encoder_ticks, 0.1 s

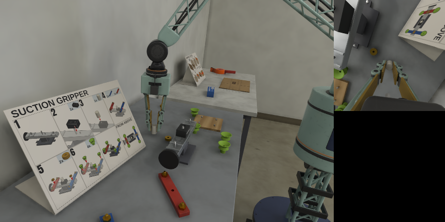R joints 70 56 90 0 35 -85, 325 -816 47, 0 0 -100, 25 -97 0, 26. Torso joints 240. Base. Camera 1179 -485 500, -88 -28 -38, -33 94 6
2846,2682,3067,2049,2443,1083,26,240,0,0,2048

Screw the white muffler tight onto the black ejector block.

2839,2651,3082,2049,2459,1029,17,240,0,0,2048
